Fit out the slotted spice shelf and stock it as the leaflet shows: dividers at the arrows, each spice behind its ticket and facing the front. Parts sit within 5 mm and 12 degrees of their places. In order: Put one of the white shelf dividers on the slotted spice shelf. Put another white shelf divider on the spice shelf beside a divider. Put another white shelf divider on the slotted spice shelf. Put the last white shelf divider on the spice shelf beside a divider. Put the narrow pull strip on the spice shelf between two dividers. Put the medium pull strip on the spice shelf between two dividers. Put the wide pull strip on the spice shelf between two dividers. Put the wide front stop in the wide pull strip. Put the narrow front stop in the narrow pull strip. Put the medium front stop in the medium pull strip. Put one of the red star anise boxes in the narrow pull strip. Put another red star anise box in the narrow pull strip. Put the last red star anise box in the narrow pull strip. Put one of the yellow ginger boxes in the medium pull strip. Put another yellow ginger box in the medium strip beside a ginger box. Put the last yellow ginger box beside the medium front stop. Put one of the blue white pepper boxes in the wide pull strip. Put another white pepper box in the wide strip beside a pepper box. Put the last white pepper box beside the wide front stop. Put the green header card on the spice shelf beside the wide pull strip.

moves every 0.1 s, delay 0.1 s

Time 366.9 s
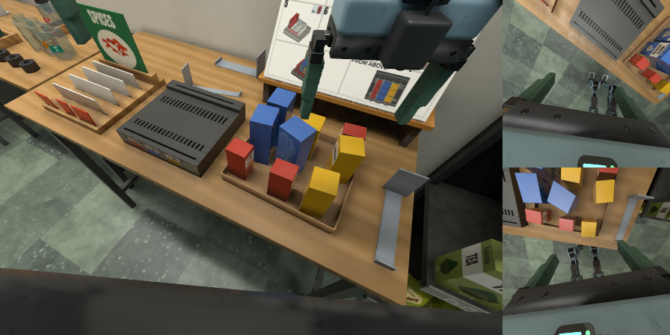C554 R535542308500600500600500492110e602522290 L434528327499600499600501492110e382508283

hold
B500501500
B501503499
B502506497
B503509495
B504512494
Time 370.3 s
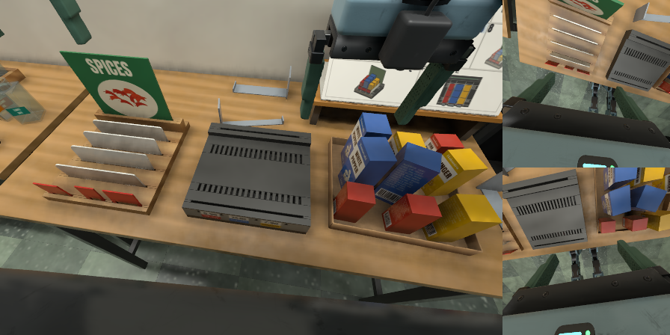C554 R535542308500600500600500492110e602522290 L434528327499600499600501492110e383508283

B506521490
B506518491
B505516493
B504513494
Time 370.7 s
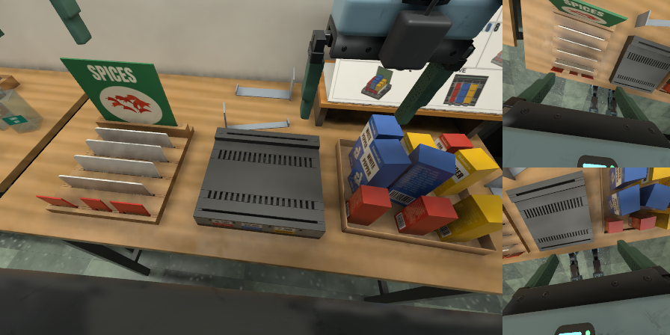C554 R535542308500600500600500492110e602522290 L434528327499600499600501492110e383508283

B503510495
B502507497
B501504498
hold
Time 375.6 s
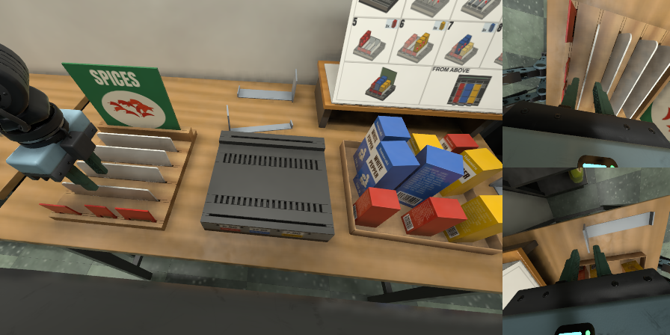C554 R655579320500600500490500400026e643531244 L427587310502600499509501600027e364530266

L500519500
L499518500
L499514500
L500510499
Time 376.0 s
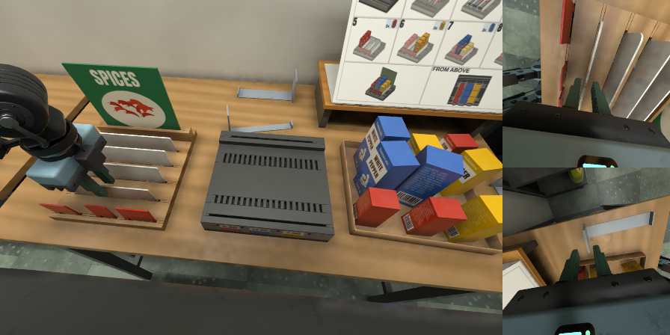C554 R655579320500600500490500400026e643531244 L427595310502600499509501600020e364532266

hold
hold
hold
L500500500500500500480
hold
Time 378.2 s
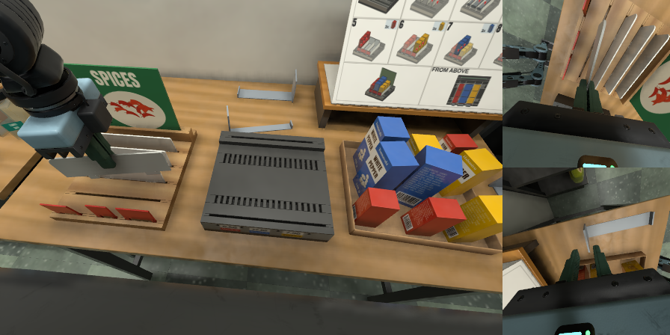C554 R655578321500600500490501400026e642531244 L443573311501600499488501599002e373520277

L537499502501482499500
L536503500500482499500
L536500501500483500500
L536500502500483500500
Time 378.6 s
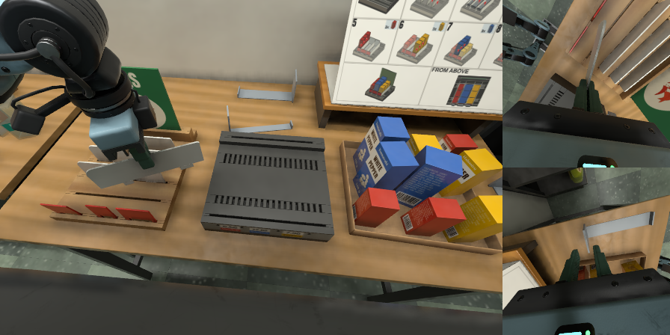C554 R655579320500600500490500400026e643531244 L459574311501600499462502592002e385516289

L536501502500483500500
L536501502501483500500
L536500501501483499500
L535499501500483499500
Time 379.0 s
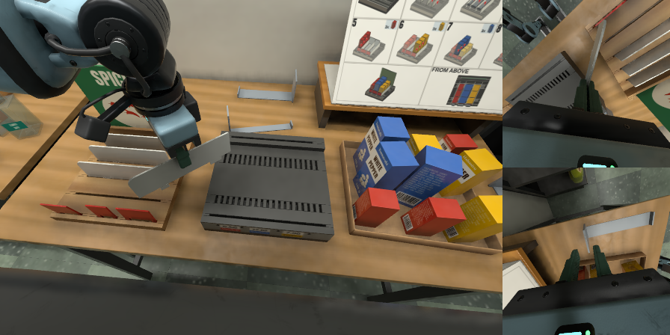C554 R655579320500600500490500400026e643530244 L475574312501600499439501579002e399513298

L535499501500482500500e534491511
L536500501500482500500
L536500501500483500500
L537500502501483500500
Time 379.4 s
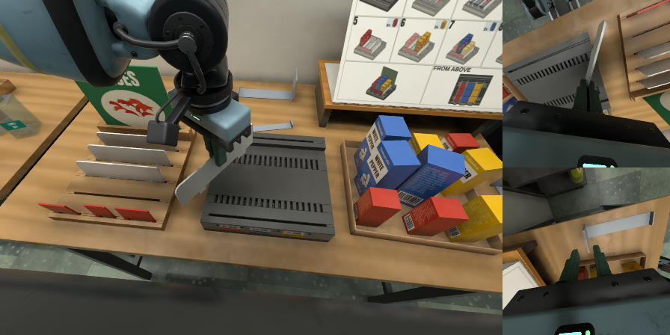C554 R655578320500600500490500400026e643530244 L491573313501600500420501560002e414509303

L537501501501483500500
L536501501500483500500
L536500502500483499500
L536500502500483499500e536495500
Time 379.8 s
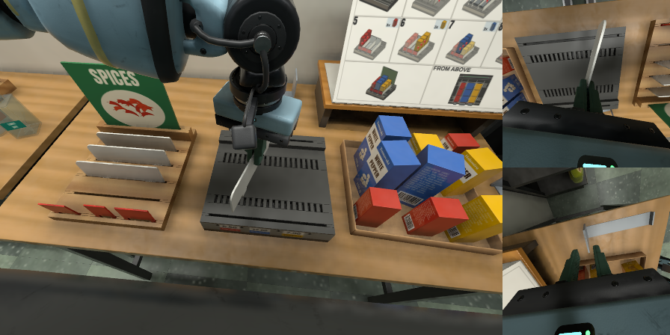C554 R655578320500600500490500400026e643530244 L507573313501600500407501537002e431508306

L538501501500484500500
L541503500501487500500
L541507499501491500500
L531513499500495500500
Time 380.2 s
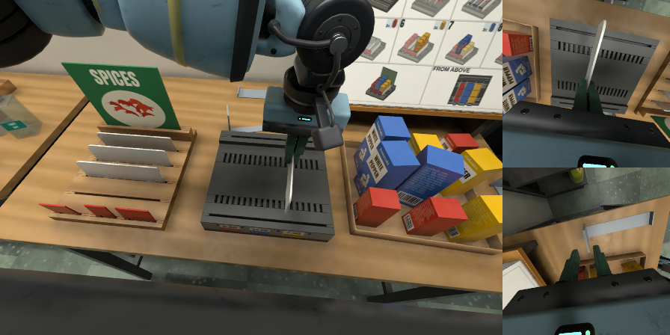C554 R655578320500600500490500400026e643530244 L524574314501600501401501514002e448508306

L519519498
L509518499
L502513500
L500506500
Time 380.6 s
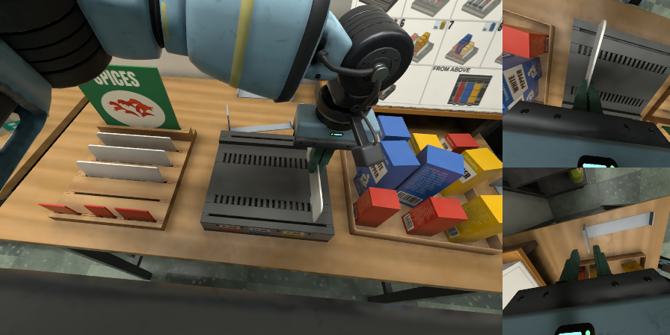C554 R655578320500600500490500400026e643530244 L534581314500600500400500509002e458512305

L500502500
hold
hold
L500502500501500499500
L500505500
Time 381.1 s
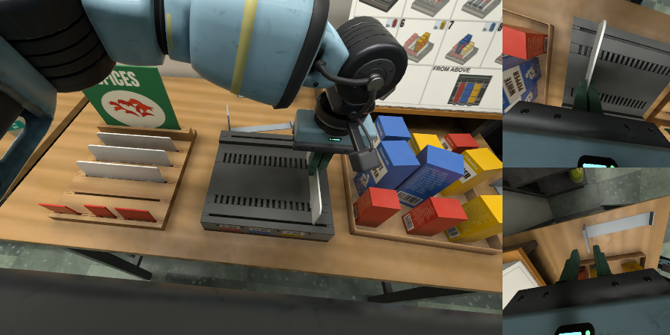C554 R655578320500600500490500400026e643530244 L534583314501600501400501509002e458513306

L500506501
L500506501500501499500
hold
hold
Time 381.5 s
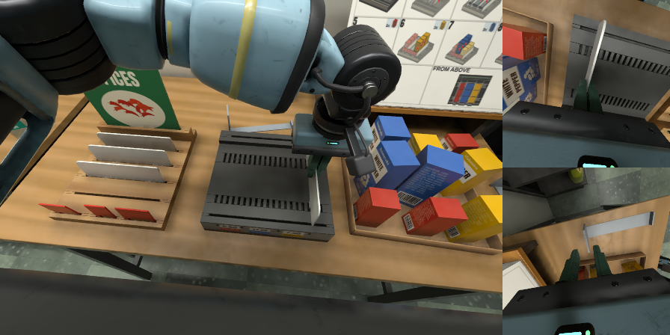C554 R655578320500600500490500400026e642530244 L534585314502600501401502510002e458514306

hold
L500501500
L500503500
L500504500
L500504500
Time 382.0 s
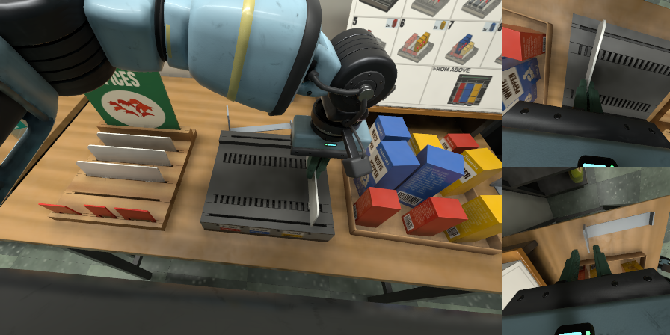C554 R655578320500600500490500400026e643530244 L534586314502600501401502510002e458515306

L500504500
L500504500
L500504499
L500504499
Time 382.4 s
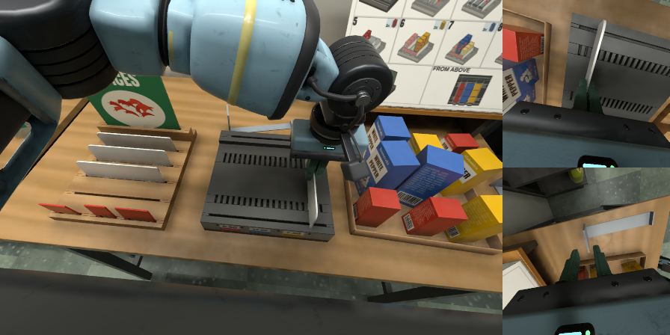C554 R655578320500600500490500400026e643530244 L534588314502600501401502510002e458516306

hold
hold
L500501500501500500518
hold
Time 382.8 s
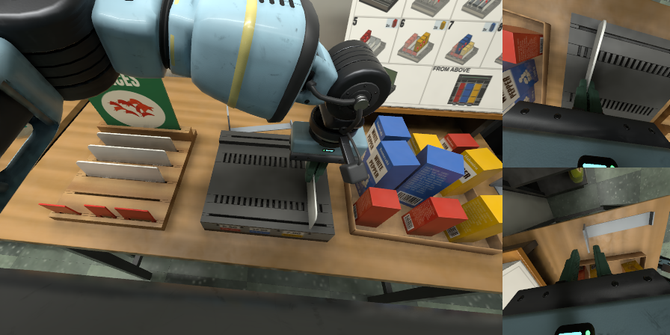C554 R655578320500600500490500400026e643530244 L534589314502600501401502510002e458516307

hold
hold
hold
L500495501
L500490501
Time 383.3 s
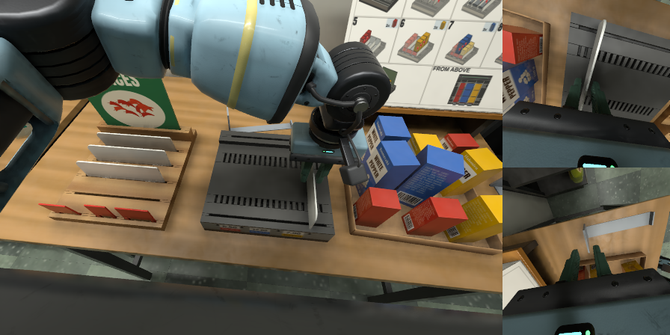C554 R655578320500600500490500400026e643530244 L534589314502600502401502510020e458516306

L501484500
L501481500
L500484500
L500489500
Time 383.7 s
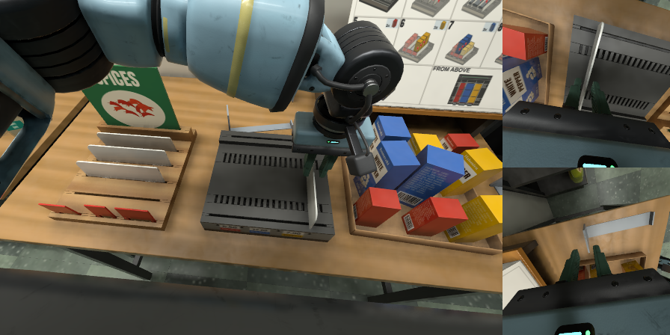C554 R655578320500600500490500400026e643530244 L534583314502600502401502510020e457513306

L500494500
hold
hold
hold
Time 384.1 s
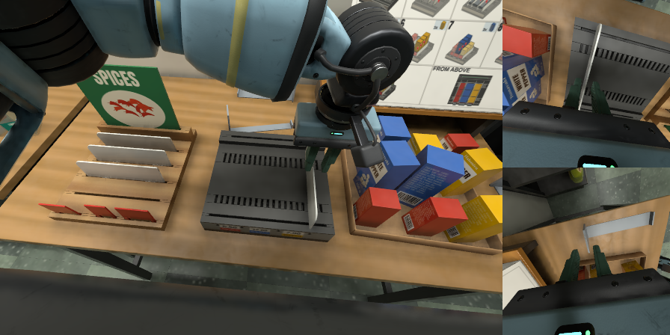C554 R655578320500600500490500400026e643530244 L534580314502600502401502510020e457511305

L496496500499500500503
L491491500499500501508
L484486501500501501500
L478484502500504501500
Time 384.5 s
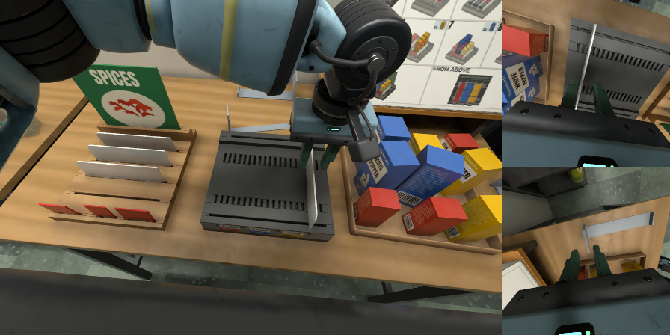C554 R655578320500600500490500400026e642530244 L531577314502600501401501510028e455511305

L472490503500509501500
L467497503500514501500
L465500503499517500500
L465501503499518500500e466500500
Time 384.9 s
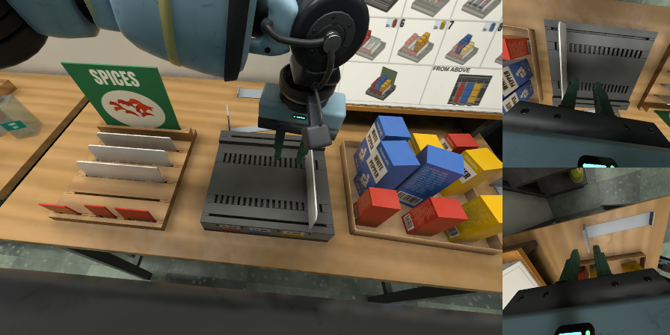C554 R655578320500600500490500400026e643530244 L519573315501600502404500526028e444508306

Re500498499 L465501504500518500500
L465501503500517501500
L465501503500517501500
L465503504499518500500
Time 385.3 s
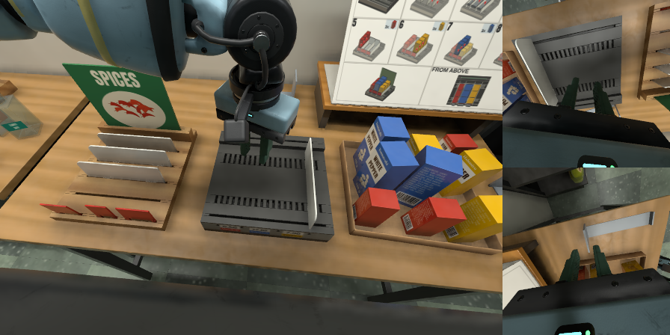C554 R655579320500600500490500400026e643530244 L503574316501600501414500551028e429508306

L466501504500518500500
L465501503500517500500
L465501502499517500500
L465502503500518501500
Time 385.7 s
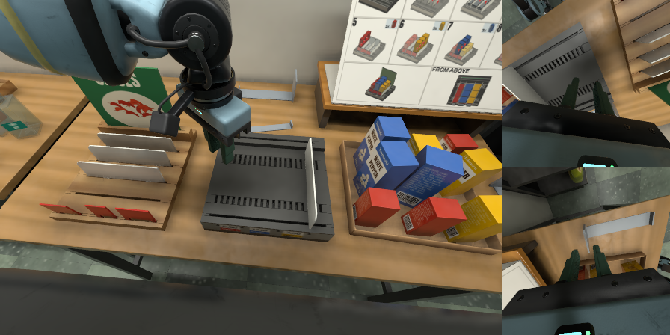C554 R655579320500600500490500400026e643530244 L488575318502600500431501573028e413511304

L465502504500518501500
L465501503499518500500
L465501503500518500500
L465501503500517500500
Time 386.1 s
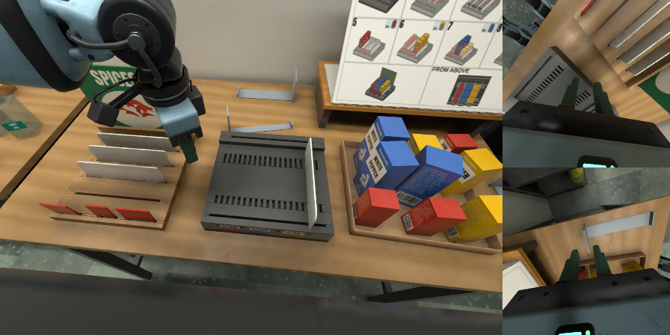C554 R655579320500600500490500400026e642530244 L472576319502600499454501589028e399515299

L466501503500517501500
L466502503500518501500e475505482
L466501504500518500500
L465501504499518500500
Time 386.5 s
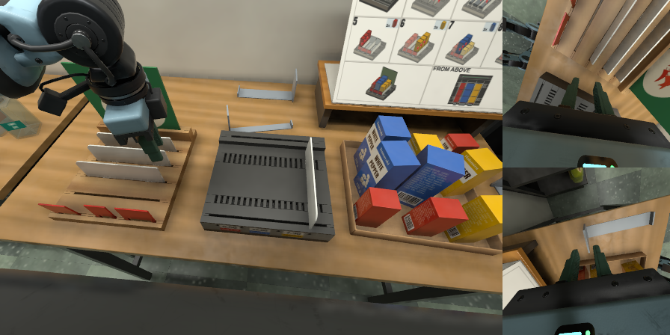C554 R655578320500600500490500400026e642530244 L456575320501600499480501598028e387517291

L462502504500517500500
L459506504500516500500
L458512504500513501500e478509476
Re500496499 L460518504500508501500
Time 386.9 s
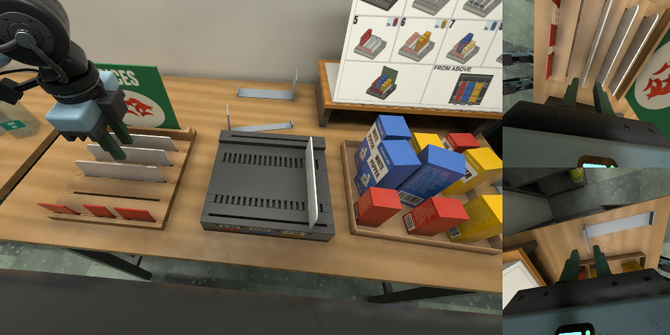C554 R655578320500600500490500400026e643530244 L439577321501600499505501600028e375522281

L472523502
L484527501
L493528500
L498524500
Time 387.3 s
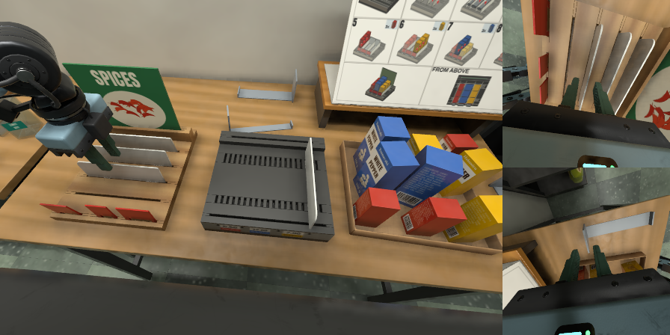C554 R655579320500600500490500400026e643530244 L428589323501600499509501600028e369527274

L500519500
L500513500
L500506500500500500500
hold
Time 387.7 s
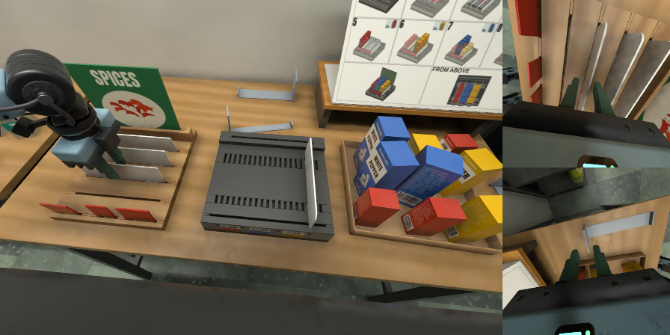C554 R655579320500600500490500400026e643530244 L428596323500600499509501600028e369530274

hold
L500500500500500500472
hold
hold
hold
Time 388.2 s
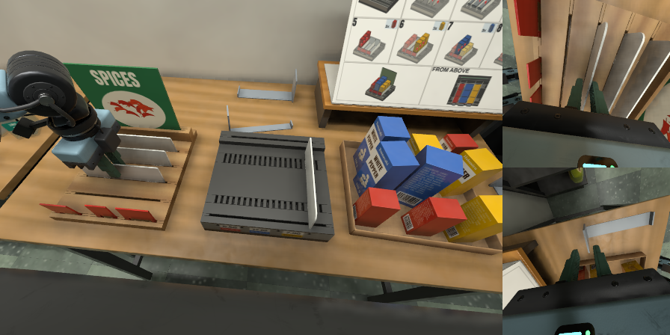C554 R655579320500600500490500400026e643530244 L428596323500600499509501600008e369530274

hold
hold
L500495500
L501489500
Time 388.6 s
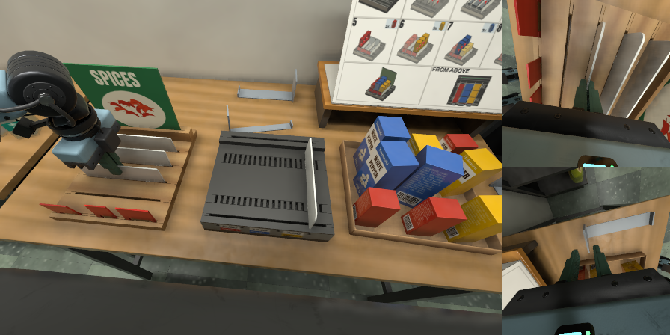C554 R655579320500600500490500400026e643530244 L428596323500600499509501600002e369530274

L501484500
L501481500
L502474500
L504467500
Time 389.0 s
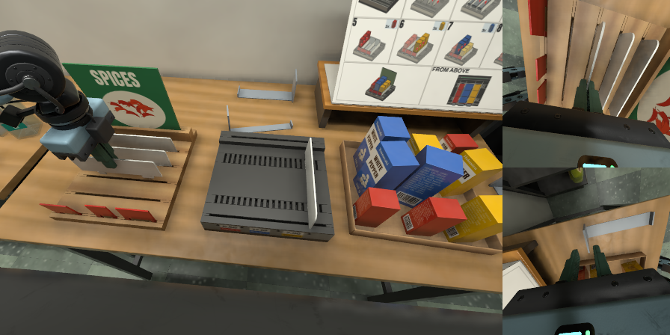C554 R655579320500600500490500400026e643530244 L428589323500600499509501600002e369529274

L510461499500497499500
L517461498499493499500
L525474498499488500500e514483514
Re500501499 L530489498500484500500
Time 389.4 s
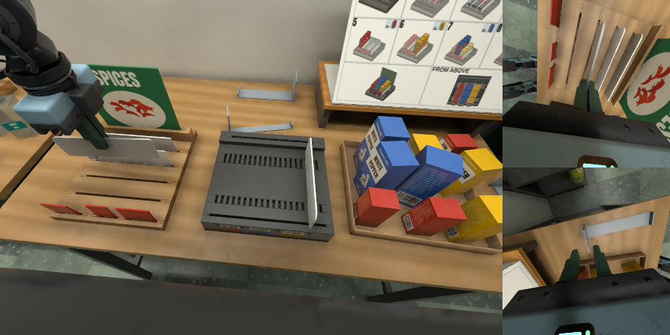C554 R655578320500600500490500400026e643530244 L434572322502600499502501600002e371523276

L531497498500482500500
L531499498500482500500
L530502497500482500500
L531500497500482500500
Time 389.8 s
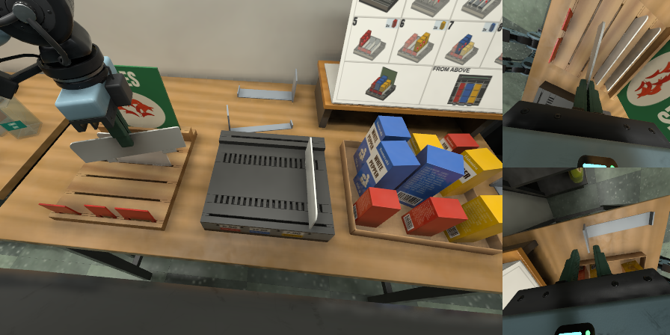C554 R655578320500600500490500400026e643530244 L448571321501600499475502597002e379517283

L531499497500483500500
L531499497500483499500
L530500498500482499500
L530501498500482500500
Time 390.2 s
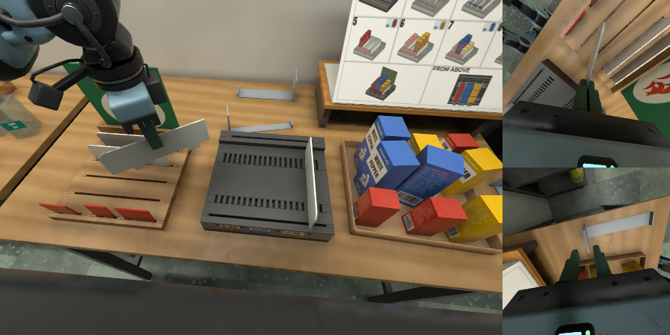C554 R655578320500600500490500400026e642530244 L462570320502600499450502587002e388515291

L531500497500482500500
L531500497501482500500
L531500497501483500500e526490511
L530500497500483500500
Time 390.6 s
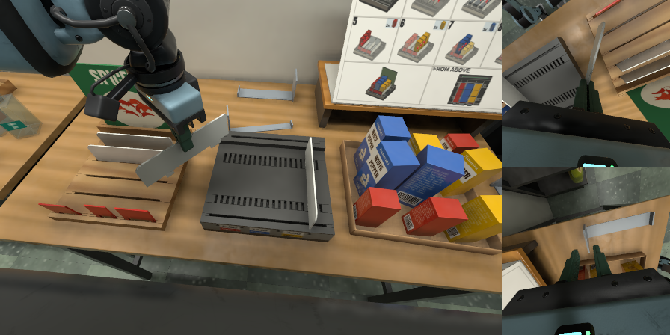C554 R655578320500600500490500400026e642530244 L475571319502600500428501570002e399512297

L531500498500482500500
L531499498500482499500
L531500498500482499500
L531500498500483500500
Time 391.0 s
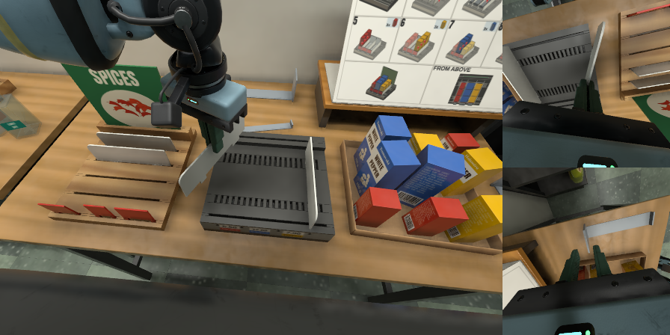C554 R655578320500600500490500400026e642530244 L489570318502600500412502547002e411508302

L530500497500483500500
L531500497500482500500e530492504
L535501497500483500500
L538504497500484500500
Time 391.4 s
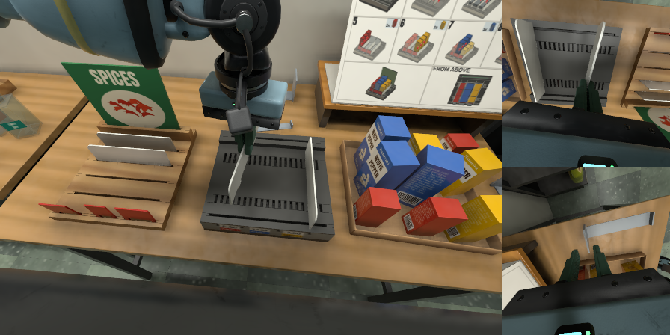C554 R655578320500600500490500400026e643530244 L503571317501600501402501522002e425506305

L536513497500490500500
L532519497500496500500
L520523498
L508523500
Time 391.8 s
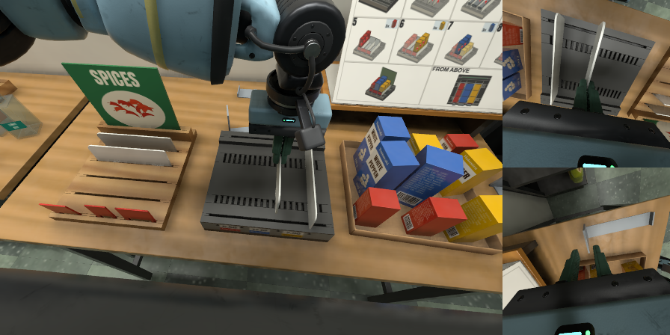C554 R655579320500600500490500400026e642530244 L518577316501600500400500509002e441508306

L502519500500500499500
L500513500
L499507499
hold
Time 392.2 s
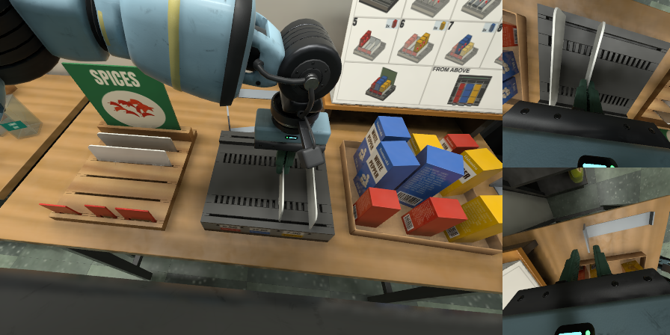C554 R655579320500600500490500400026e643530244 L519585316501600500400501509002e443513308

L500500500
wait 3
L501501499
hold
L501501499
L501500499
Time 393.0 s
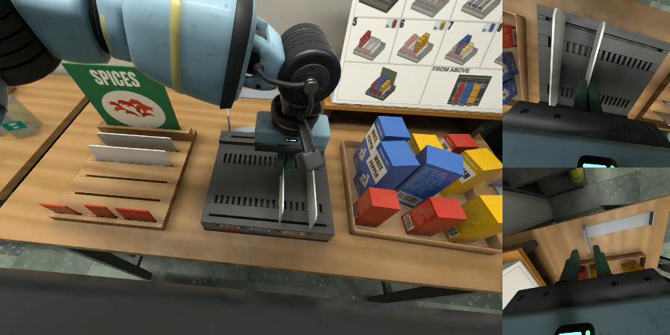C554 R655579320500600500490500400026e643530244 L519585315501600500400501509002e443513308

hold
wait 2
L500501500
L500503500
L500504500
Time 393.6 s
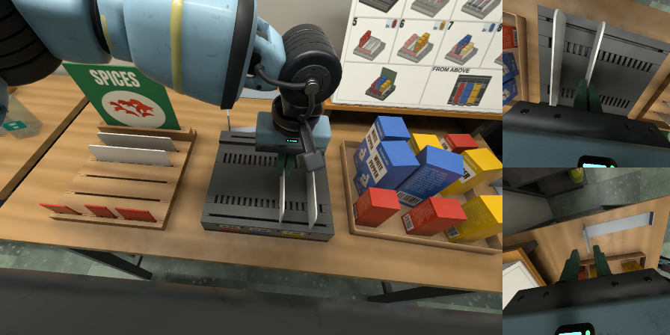C554 R655579320500600500490500400026e643530244 L519585315501600500400501509002e444513308

L500504499
L500504499
L500504500
L500504500
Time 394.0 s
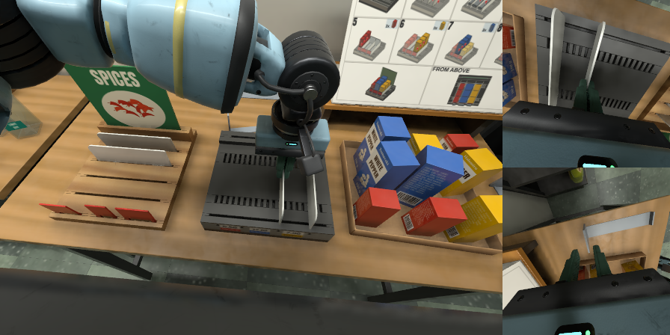C554 R655579320500600500490500400026e643530244 L519587315501600500400501509002e444514308

L500504500
hold
hold
L500501500500500500518
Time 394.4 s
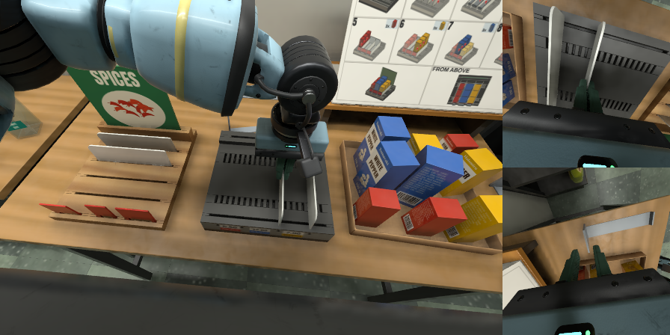C554 R655579320500600500490500400026e643530244 L519588315501600500400501509002e444515308

hold
hold
hold
L500497500
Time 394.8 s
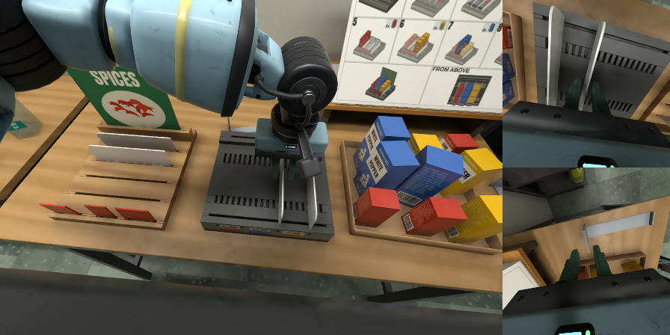C554 R655579320500600500490500400026e642530244 L519589315501600500400501509020e444515308

L500493500
L500487500
L500482500
L500482500
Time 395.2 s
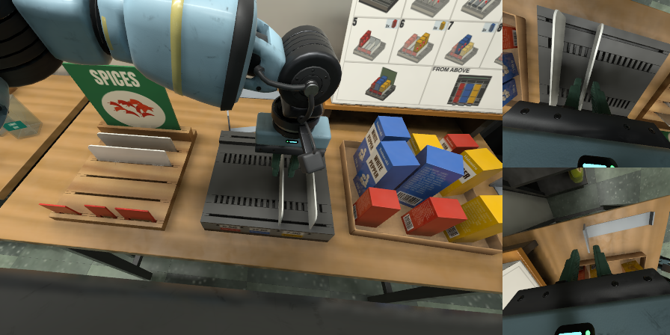C554 R655579320500600500490500400026e643530244 L519585315501600500400501509020e444513308

L500486500
L500491500
hold
hold
